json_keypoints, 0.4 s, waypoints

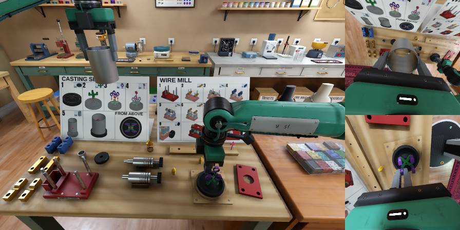R 478 -76 944, -1 0 -100, -100 -7 1, 8. L 615 272 1255, 1 0 -100, 0 -100 0, 76. Base. Camera 145 9 1366, 83 8 -55, 9 -100 0
{"right": {"points": [478.9, -75.4, 1063.9, 491.8, -74.8, 943.8, 464.0, -76.7, 944.1]}, "left": {"points": [613.7, 272.7, 1374.9, 614.9, 224.7, 1255.0, 614.9, 320.2, 1254.8]}, "base": [0.0, 0.0, 0.000]}

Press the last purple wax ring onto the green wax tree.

{"right": {"points": [479.4, -75.3, 1061.6, 499.6, -74.4, 941.4, 456.8, -77.3, 941.9]}, "left": {"points": [613.6, 272.6, 1376.0, 614.8, 229.7, 1256.0, 614.8, 315.1, 1255.9]}, "base": [0.0, -0.1, 0.000]}
